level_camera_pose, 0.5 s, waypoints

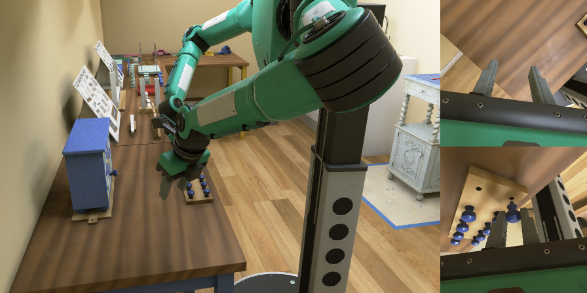R -81 574 1251, 44 83 -34, 61 0 80, 20. L -106 440 790, -31 90 29, 68 0 73, 46. Base. Camera 625, 0 39 92, 100 -1 0
R480644563544583466561500580020 L474610447469590529568500573046 B500500500

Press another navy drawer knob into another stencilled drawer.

R472639561531592478551503586010
